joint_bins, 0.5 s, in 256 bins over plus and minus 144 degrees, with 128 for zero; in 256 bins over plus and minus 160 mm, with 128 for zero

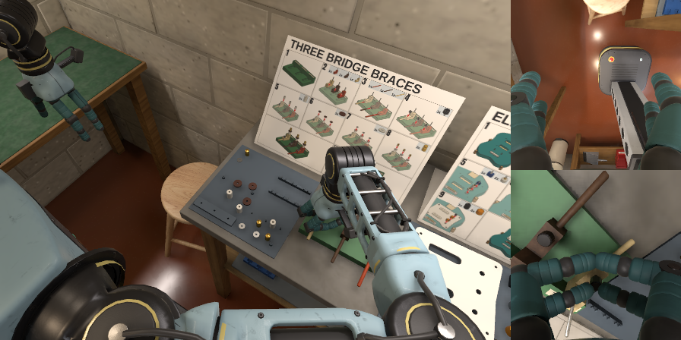R joints 85 65 -100 100 85 -75 -100, 466 -320 896, 0 0 -100, -72 69 0, 0, tips 19 -6 107, 19 6 107, -19 10 109, -19 -10 109. L joints -7 126 13 140 -62 66 -40, 318 250 1047, 0 0 -100, 0 -100 0, 112, tips 19 66 131, 19 -66 131, -19 -66 131, -19 66 131. Torso joints 727. Base. Camera 93 -344 1553, 51 29 -81, 52 -86 2

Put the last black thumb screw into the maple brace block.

128 128 128 128 128 129 128 0 128 128 128 128 128 128 128 128 128 128 128 128 128 128 128 128 128 128 128 255 128 128 128 128 128 128 128 128 128 128 128 128 128 128 128 128
